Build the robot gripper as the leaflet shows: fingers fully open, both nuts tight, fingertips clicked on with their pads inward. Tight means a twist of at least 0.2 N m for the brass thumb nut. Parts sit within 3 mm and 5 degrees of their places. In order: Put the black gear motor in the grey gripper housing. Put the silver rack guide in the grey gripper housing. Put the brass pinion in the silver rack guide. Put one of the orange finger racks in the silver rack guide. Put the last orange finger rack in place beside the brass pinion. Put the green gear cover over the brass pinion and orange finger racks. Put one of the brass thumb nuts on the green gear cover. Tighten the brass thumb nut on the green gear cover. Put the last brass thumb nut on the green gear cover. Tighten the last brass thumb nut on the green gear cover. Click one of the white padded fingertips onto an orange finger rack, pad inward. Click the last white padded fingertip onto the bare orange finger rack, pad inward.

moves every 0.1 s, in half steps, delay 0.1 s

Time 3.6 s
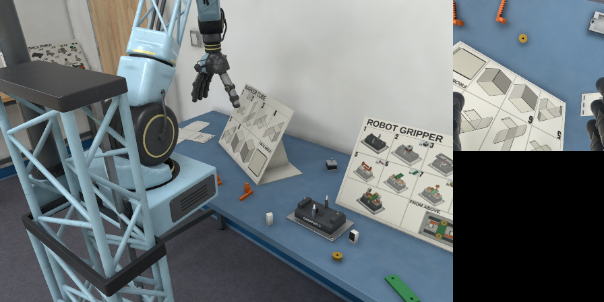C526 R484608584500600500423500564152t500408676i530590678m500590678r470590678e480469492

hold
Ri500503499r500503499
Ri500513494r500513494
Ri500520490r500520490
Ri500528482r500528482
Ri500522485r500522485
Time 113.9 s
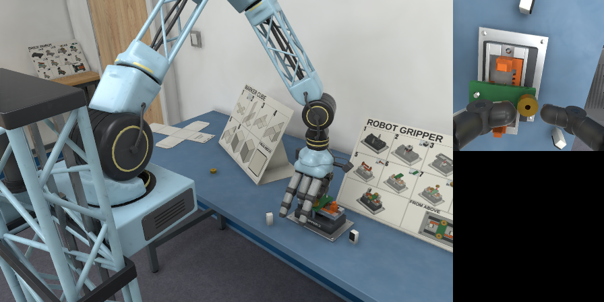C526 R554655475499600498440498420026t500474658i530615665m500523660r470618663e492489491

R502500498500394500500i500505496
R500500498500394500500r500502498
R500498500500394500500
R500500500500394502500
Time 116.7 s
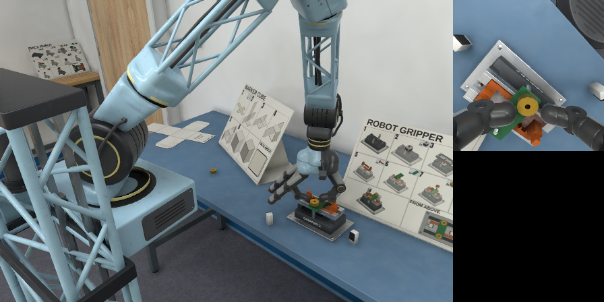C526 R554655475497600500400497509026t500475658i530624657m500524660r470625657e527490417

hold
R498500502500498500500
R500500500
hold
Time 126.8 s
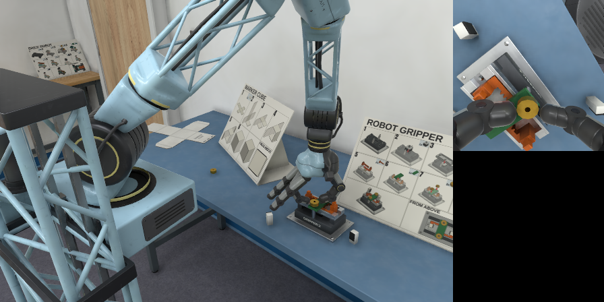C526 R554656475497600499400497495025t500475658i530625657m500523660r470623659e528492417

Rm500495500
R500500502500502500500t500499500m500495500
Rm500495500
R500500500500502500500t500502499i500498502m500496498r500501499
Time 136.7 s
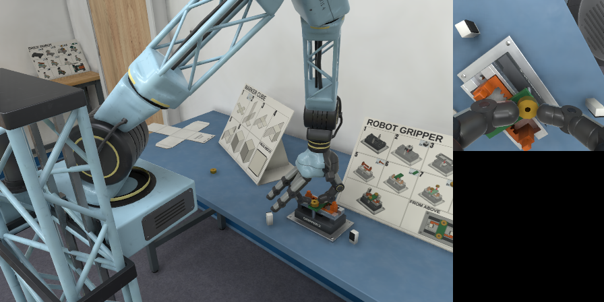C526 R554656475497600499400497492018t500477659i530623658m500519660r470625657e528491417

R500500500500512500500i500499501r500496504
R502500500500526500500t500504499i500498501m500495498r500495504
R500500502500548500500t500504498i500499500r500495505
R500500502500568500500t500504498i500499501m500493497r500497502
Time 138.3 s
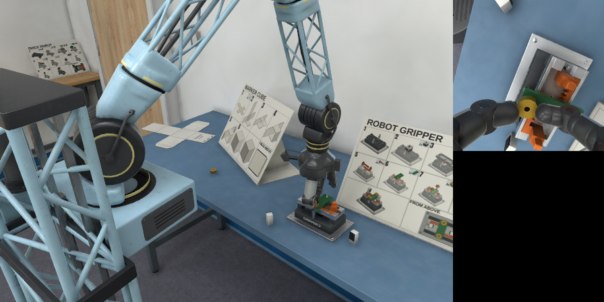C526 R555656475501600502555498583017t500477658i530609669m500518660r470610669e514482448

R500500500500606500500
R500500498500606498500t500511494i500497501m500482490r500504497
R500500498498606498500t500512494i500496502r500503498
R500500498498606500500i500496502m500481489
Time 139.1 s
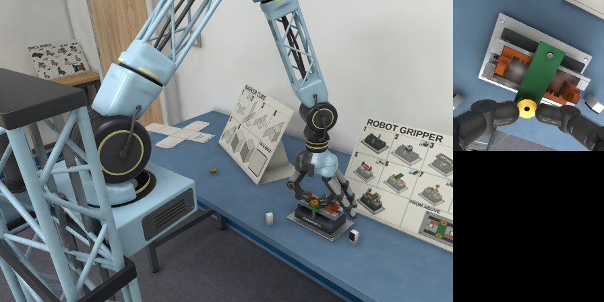C526 R555656475501600499585498447017t500477659i530603672m500518661r470612668e504483469

R498500500498606498500i500497502m500478486r500493504
R498500500498606500500t500515491i500497501m500477485r500492505
R498500502498606500500i500497501m500476485r500495503
R498500502498606500500t500516491i500497501m500476484r500495503
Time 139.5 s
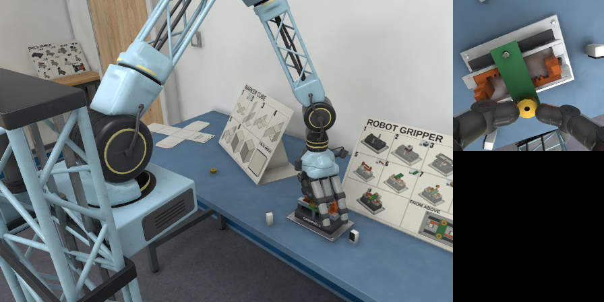C526 R555656475500600498523498403017t500478659i530600674m500518661r470606671e499486480

R498500502498606500500i500497501m500475484r500495503
R498502502498606500500
R498502502500606500500
R498502502500604500500
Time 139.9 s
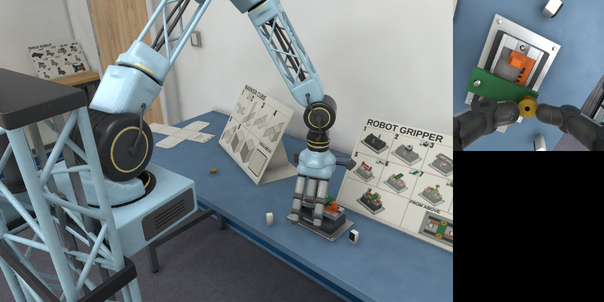C526 R554656475498600498448497414017t500478659i530596675m500518661r470601674e493491491

R498502502498602500500
R498502502498600500500
R500502502498596500500
R500502500500590500500
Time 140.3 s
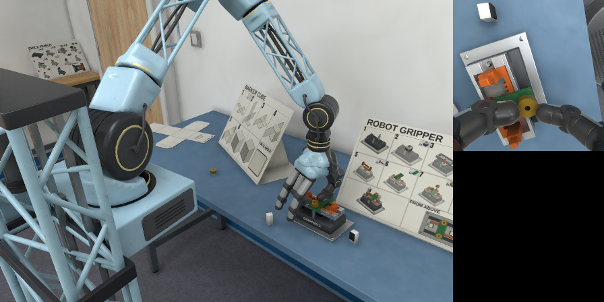C526 R554656475498600499404497471017t500478659i530595676m500518661r470600675e489496500

R500502500500576500500
R500502498500558500500
R498502496500538502500
hold
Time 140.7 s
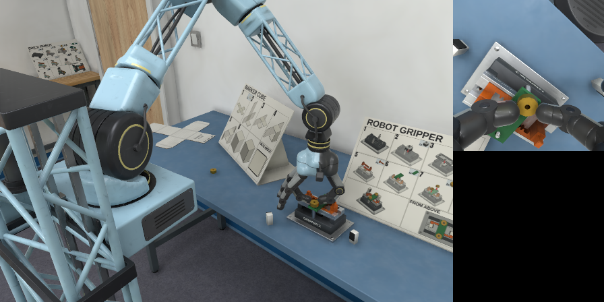C526 R554656476498600501403498525017t500478659i530595676m500518661r470600675e486500506

hold
hold
R500500500t500509495m500485492
R500498500500502500500t500501500m500498500
Rt500499500m500501500
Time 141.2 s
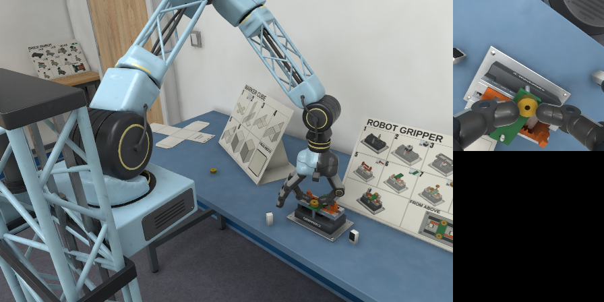C526 R554656475497600501405497531017t500478659i530595676m500518661r470600675e486501506

R500498500
R500496500t500498500m500502500
R500492500t500497500i500507497m500503500r500506497
R500484500t500495499i500515492m500506499r500514491
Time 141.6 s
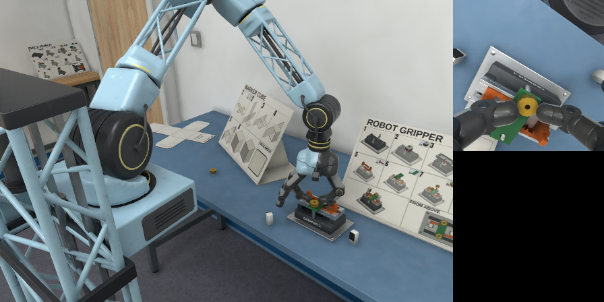C526 R554656476497600501405497532019t500477659i530595676m500519661r470600675e485500506

R500480500t500494499i500517491m500507499r500514491
R500476500t500496499i500516490r500512492
R498478502i500515489r500512491
R491480509498494500500i500512491r500510492
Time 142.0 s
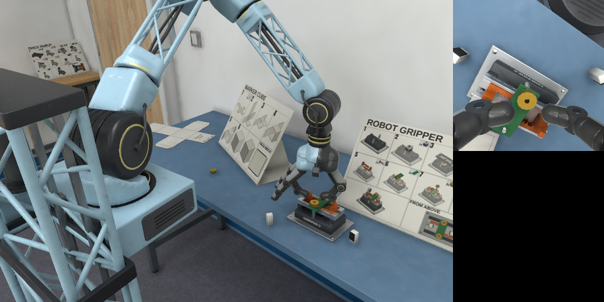C526 R554652476498600501405497532030t500472658i530612667m500526661r470614666e483498506

R482482519498486500500r500507494
R467490536500476500500i500504496r500504496
R452502550500466500500
R441510568500456500500i500501499r500502498
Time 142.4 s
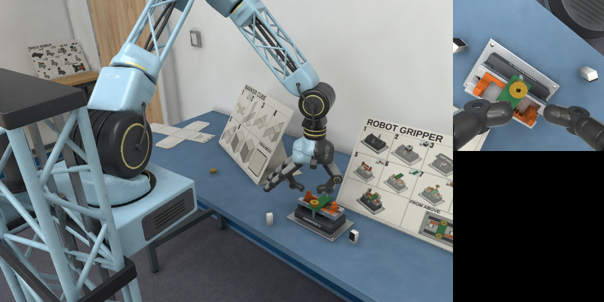C526 R551648479498600500403497523032t500471658i530624658m500527661r470623658e478495505

R432510579500450500500r500504496e443486512
R425510580500446500500e439486511
R421512582500446500500
R421514584500446500500r500503497
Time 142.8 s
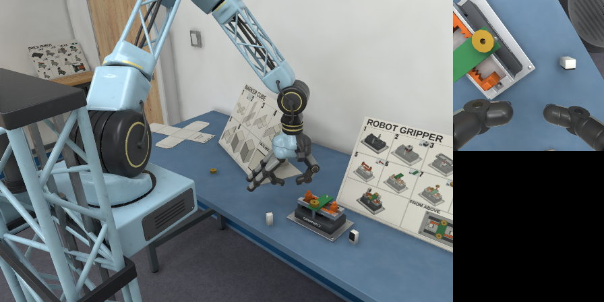C526 R537651495498600499401498489032t500471658i530625657m500527661r470622660e467492507

R421514584500446500500
R421514586502446500500
R423514588502446500500
R427512585502446500500r500503497
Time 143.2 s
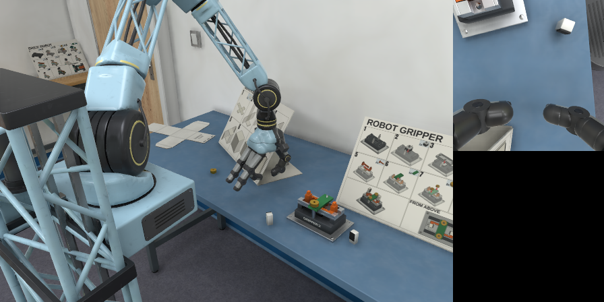C526 R521653512499600499413498451032t500471658i530625657m500527661r470621660e455490509

R427510583502446500500
R424514578502448500500
R422518580502448500500r500503497
R425520584500446500500
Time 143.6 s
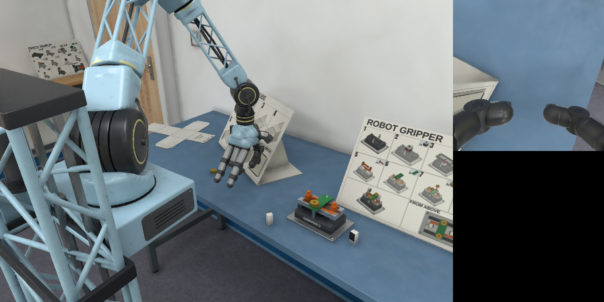C526 R505656529499600499438499422032t500471658i530625657m500527661r470620661e446490511

R429518585500446500500
R431518585502448500500r500503497
R433516581502452500500
R440514572502458500500r500503497
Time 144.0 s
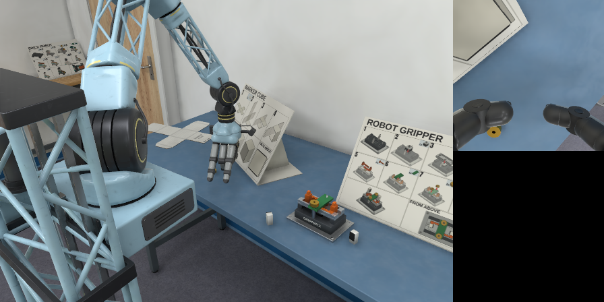C526 R490660547500600498472499404032t500471658i530625657m500527661r470619662e437494515

R445512562502462502500r500503497
R456510551502468502500r500503497
R465510541502476500500
R474512530502484500500r500505496
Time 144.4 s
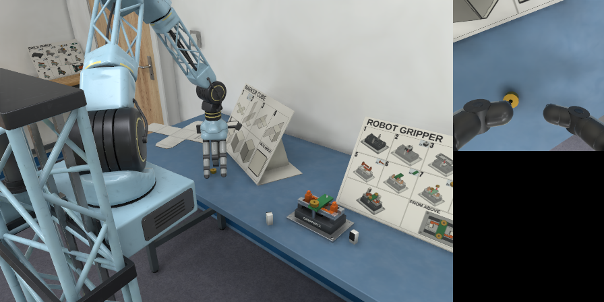C526 R479663561500600499500499400032t500471658i530625657m500527661r470616664e432497518

R482510521502488500500r500506495
R493506510
Rr500505496
Rr500505496
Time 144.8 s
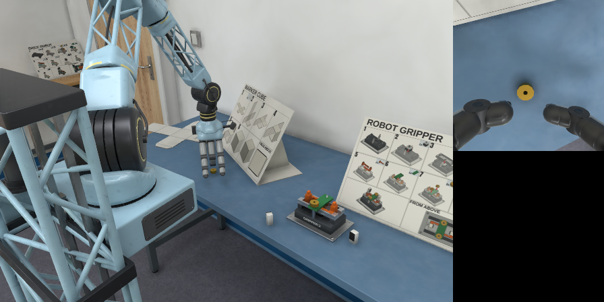C526 R475665565500600499509499400032t500471658i530625657m500527661r470618663e430500519

Rr500505496
Rr500504497
hold
R500508500
